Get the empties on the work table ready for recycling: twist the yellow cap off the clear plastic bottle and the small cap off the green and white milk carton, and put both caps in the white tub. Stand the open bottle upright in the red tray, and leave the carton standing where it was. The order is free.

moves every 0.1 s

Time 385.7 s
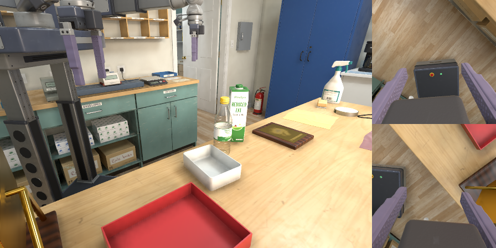C522 R442522365500600500486500401080e426460384 L508522490500600500486500401080e485460501

R500499501500500500467 L500499501
R503499503501504499500 L501499499499502500500
R509499507502510498500 L503499496497505501500
R520498514505522497500 L507499491493510502500
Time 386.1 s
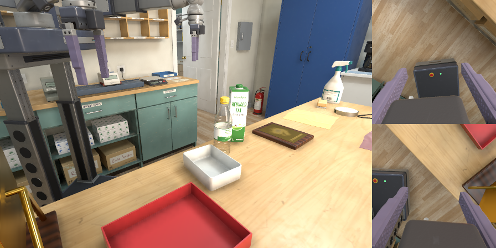C522 R445522367502600502478502403071e426460384 L509522489499600498482498402080e486460501

R531497521509534496500 L512498486489516502500
R540496527513544496500 L516496482486521501500
R543495530516548497500 L517494480484524501500
R544493532518549500500 L518492480483524499500
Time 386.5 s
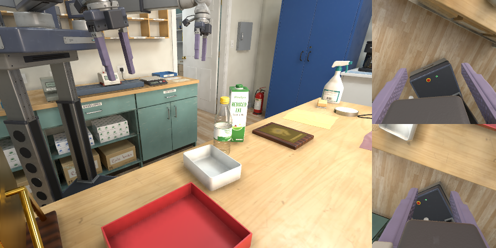C522 R460521376511598515430519431047e434460385 L515521482494598481456480412080e493460503

R543491533519549502500 L519490480482524498500
R543489534521549505500 L521488481482523496500
R541488535522548507500 L522486483482523494500
R539486535523547509500 L522484484481522492500
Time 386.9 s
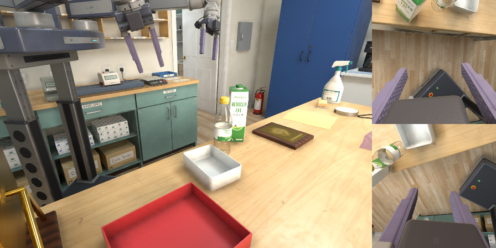C522 R476518389519593532403523494047e444460385 L523517474490591460431465437080e504460507

R538485536524546511500 L523482484481521491500
R537483536525544514500 L524481486481520490500
R537482537526542517500 L524479487481520488500
R535480536527541519500 L525478489481519487500
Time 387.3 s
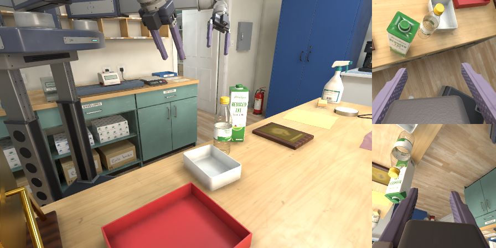C522 R491512403526584548414496552047e454460388 L532510469488580442413464468080e514460512

R534479537528540521500 L526476490481518485500
R532477536528539524500 L528475492481516484500
R531476537529537526500 L528473494481515483500
R529476536529534528500 L528472496481514482500
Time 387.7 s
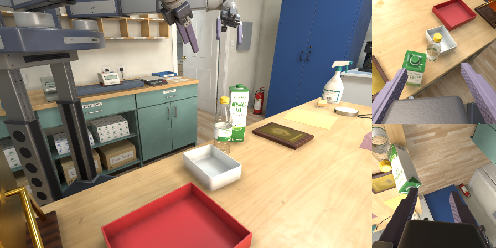C522 R504504416529571564457450575047e463459390 L543501465489566426402479495080e524459517

R527476534528531528500 L528472497482513482500
R522479528524524525500 L523476499485510484500
R515483520517517518500 L516482500489506488500
R507489512510509511500 L508488501493503493500
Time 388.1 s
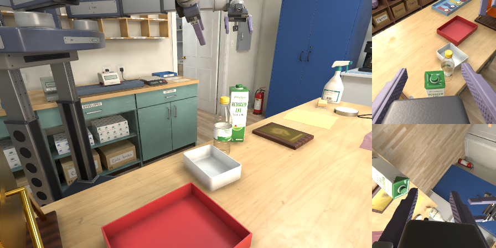C522 R512498426530560574497423564047e471459393 L551493464491554416400498509080e532459522

hold
R499497502501501501500
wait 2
R499498500500500500500
hold
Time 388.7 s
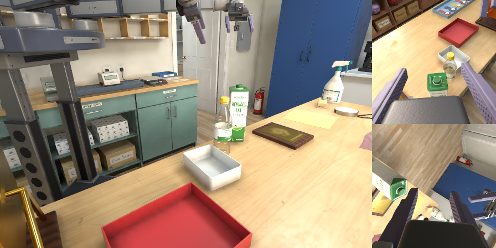C522 R512497426530559575500422562047e472459393 L552493465491552415401500510080e532459523

R499500501 L499500501
R499503501 L499503501
R499507501e500509500 L500507501e500509500
R499512500e500513500 L500512501e500513500
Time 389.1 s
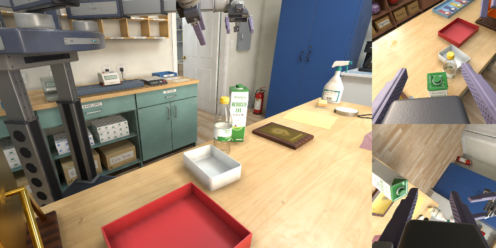C522 R512498426530559575501422562047e472461393 L552494465491552415400500510080e532461523

R499516500e500518500 L499517501e500518500
R499521501e500522500 L499521501e499522499
R499525501e500524501 L499525500e499524499
R499529501e501525502 L499529500e499525498
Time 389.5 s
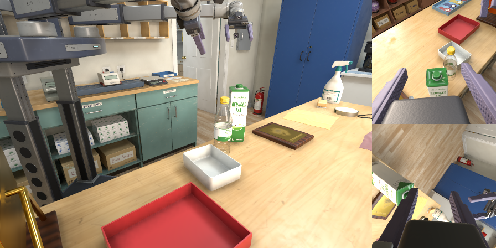C522 R512505426530559575501422562047e472469393 L552501465491552415400500510080e533469523

R499530501e501525503 L499531500e499525497
R499529501e501525502 L499530501e499525498
R499527501e500525501 L499527501e499525500
R499527501e500525500 L499527501e499525500
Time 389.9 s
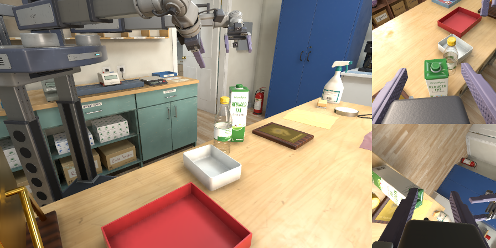C522 R512517426530561574501423563047e472479394 L552513464491554416400500510080e533479522

R499527501e500525500 L499527501e499525500
R499526500e500525500 L499527501e499525500
R499526500e500525500 L499526501e499525500
R499527500e500525500 L499527501e499525500
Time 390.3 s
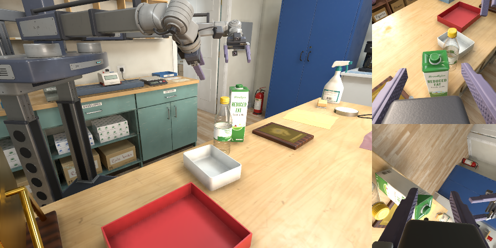C522 R512527426530561574501423563047e472489394 L552523464491554416400500510080e533489522

R499527501e500525501 L499527501e499525500
R499527501e500525501 L499527501e499525499
R499527501e500525501 L499527501e499525499
R499527501e500525501 L499527501e499525499
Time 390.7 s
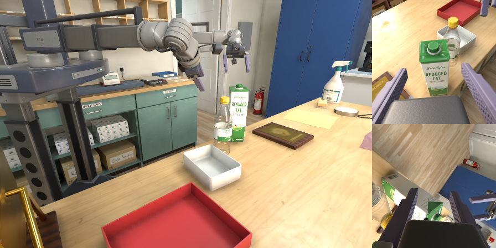C522 R512537426530561574501423563047e472499394 L552533465491554416400500510080e532499522

R499527501e500525500 L499527501e500525499
R499526501e500525500 L499526500e500525499
R499526500e500525500 L499526500e500525500
R499527500e500525500 L499527501e500525499
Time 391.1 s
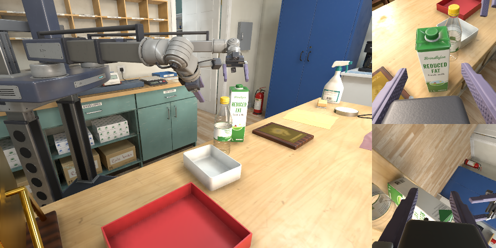C522 R512547427530561574501423563047e472509394 L552543464491554416400500510080e532509522

R499526500e500525500 L499526501e500525500
R499526501e500525500 L499526501498500500500e500525500
R499527501e500525501 L499527501e500525499
R499527501e500525501 L499528501e500525499
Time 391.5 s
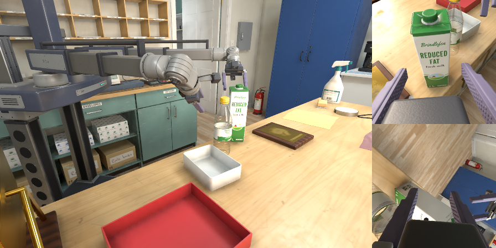C522 R512557426530561574501423563047e472519394 L552553465491554416400500510080e532519522

R499526501e500525500 L499526500e500525499
R499526500e500525500 L499526500e500525499
R499525500e500525499 L499525501e500525500
R499523500e500525499 L500523501e500525501
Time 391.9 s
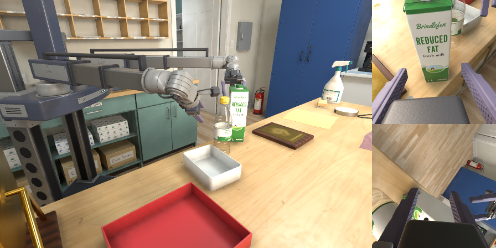C522 R512567426530561574501422563047e472529394 L552563464491554416400500510080e532529522

R499518501e499523498 L500518501e500523502
R499513501e500516499 L499513500e500516501
R499507501e500509500 L499506501e499509500
L499502501
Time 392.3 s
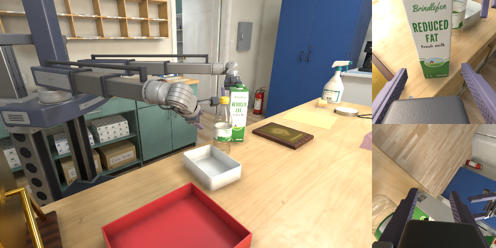C522 R512573427530559575501422562047e472536393 L552569465491552415400500510080e532536523

L499499501
hold
hold
L499499499
L498499490500499500500
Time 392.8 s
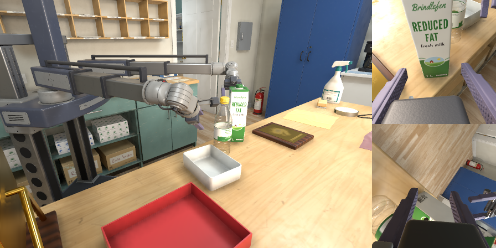C522 R512573427530559575501422562047e472536394 L552569465491552415400500510080e532536523

L497498479500498500500
L496498468500497500500
L495498462
L495498458500498500500
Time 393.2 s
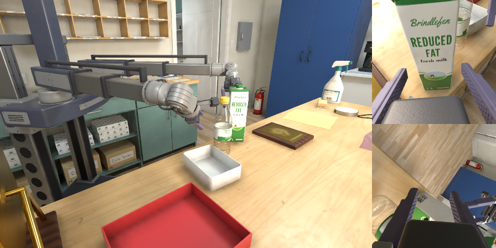C522 R512573427530559575501422562047e472536394 L551569456493552415400499507080e530536513

L496498460
L497498465
L498498472
L498498480
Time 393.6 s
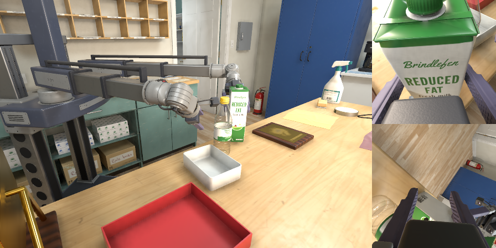C522 R512573427530559575501422562047e472536394 L550569440494552415400499506080e529536501

L498498487
hold
hold
hold
L499498501500500499493
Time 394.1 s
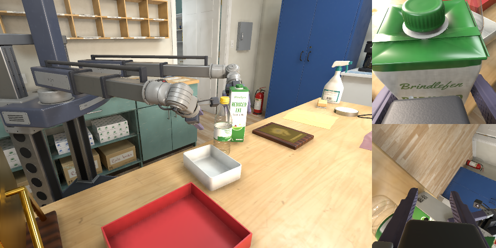C522 R512573427530559575501422562047e472536394 L549569436495552415400499506080e529536498

hold
hold
hold
hold
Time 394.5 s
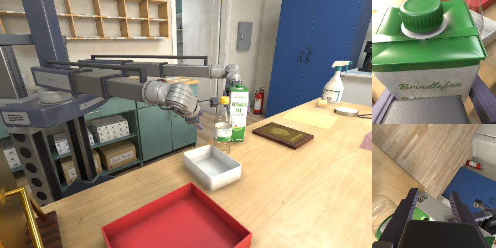C522 R512573426530559575501422562047e472536394 L549569436495552415400500506073e529536498

L500498501500500500493
hold
L500498501500500500493
L499498501
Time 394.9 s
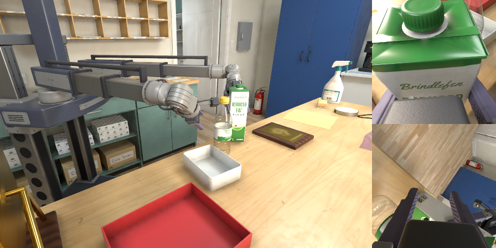C522 R512573426530559575501422562047e472536394 L549569436495552415400500506068e529536498

L499498501500500500493
hold
hold
R499498500
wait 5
L498498501
hold
hold
hold
R499497501 L499497501
R499493501e500495500 L499492501e500495501
R499486501e500488500 L499485501e500488501
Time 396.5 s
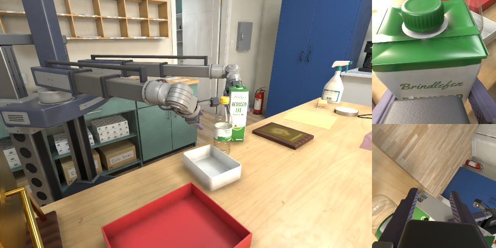C522 R512573426530559575501421562047e472535393 L549568436495552415400500506068e528535498

R499477501e500480500 L499477502500500500500e500480501
R499471501e500476499 L499470502e500476502
R499465501e499475497 L499464502e500475504
R499466501e499475497 L499465501e500475503
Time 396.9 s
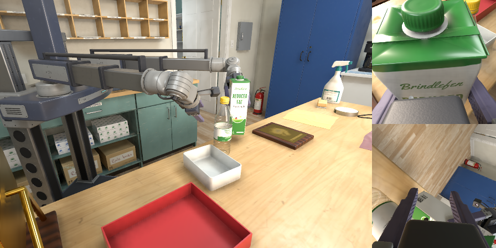C522 R512565426530559575500421562047e472527393 L549561437495551414400500506068e529527499

R499469501e500475499 L499469501e500475501
R499471501e500475500 L499471501e500475500
R499471501e500475500 L499470501e500475500
R499470501e500475499 L499469501e500475501
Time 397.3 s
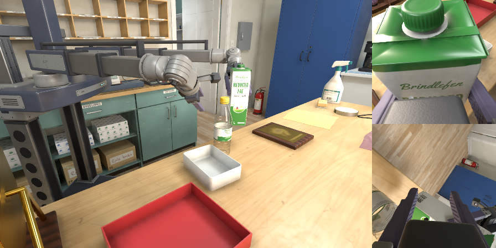C522 R512553426530558576500421561047e472517393 L549549437495550414400500506068e529517499

R499470501e500475499 L499470501e500475501
R499470501e500475499 L499470501e500475500
R499473501e500475501 L498473501e500475499
R499479501e501478502 L498479501e500478498
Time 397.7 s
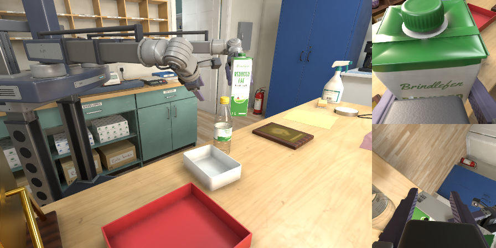C522 R512545426530558576500421561047e472507393 L549540437495550414400500506068e529507499

R499488501 L499487501
hold
hold
L499498501
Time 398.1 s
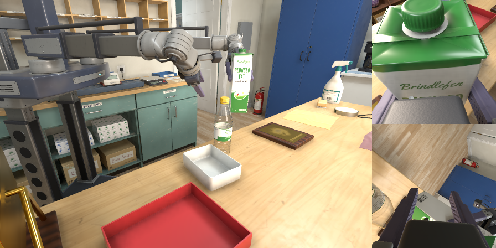C522 R512541426530559575501422562047e472503393 L549536437495552415400500506068e529503498

hold
hold
L494505502504501498500
L490514503509502496500
L482529506517504492500
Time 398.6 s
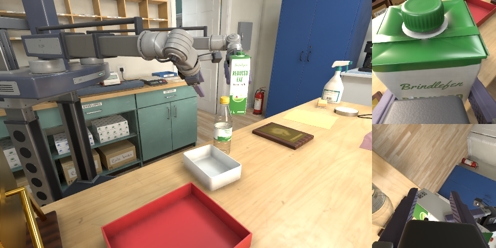C522 R512541426530559575501422562047e472503393 L547540437495558418400503508068e527503497

L477539510524505489500
L473543515530508486500
L473541519531509486500
R499498500 L472536520532511489500
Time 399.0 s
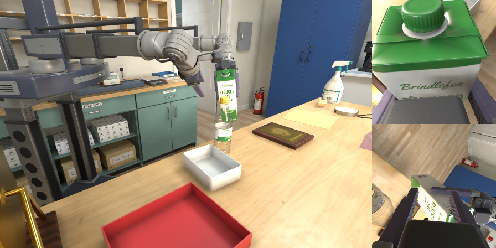C522 R512541426530559575501422562047e472503393 L538556443501584446403515521068e516503489

L470529520532511493500
L466522518531509498500
L464516515529507502500
R498498501 L469508510522504503500
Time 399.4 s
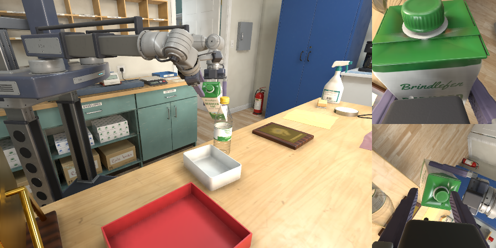C522 R512541426530560575501422562047e472503393 L525565449499598482407506537068e505503475

L478503506515502503500
L488500504
L495499502503500501500
hold
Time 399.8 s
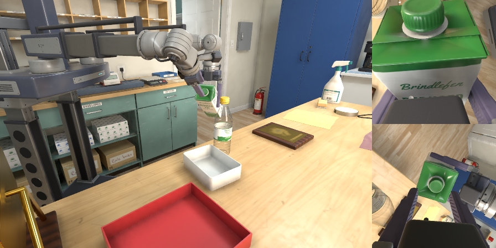C522 R512541426530560575501422562047e472503393 L521566450497600492407500538068e502503469

hold
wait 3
R498498502
hold
hold
